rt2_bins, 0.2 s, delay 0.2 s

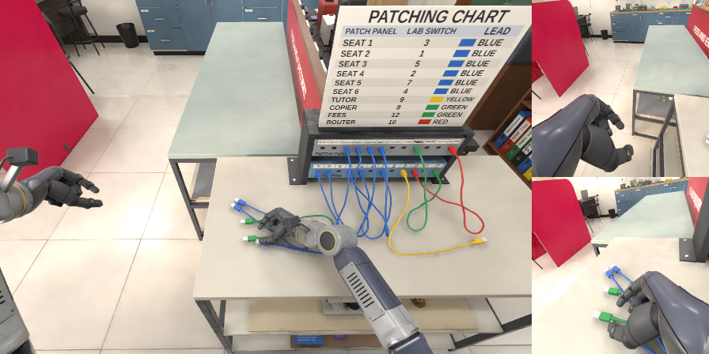R 490 11 853, -7 70 -71, 100 9 0, 15, tips 15 25 124, 16 67 125, 6 43 74, -10 40 66, -22 39 60. L 457 370 1063, 28 -45 -85, -85 -53 0, 15, tips 15 -26 124, 15 -68 126, 6 -43 74, -10 -40 66, -21 -39 60. Base. Head 0 47. Camera 112 1 1493, 68 0 -73, 0 -100 0

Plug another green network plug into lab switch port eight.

0 128 132 121 128 128 128 230 128 127 129 128 129 129 128 129 128 128 128 128 128 128 128 128 128 128 128 128 128 214 128 128 128 128 128 128 128 128 128 128 128 128 128 128 128 128 128 128 128 128
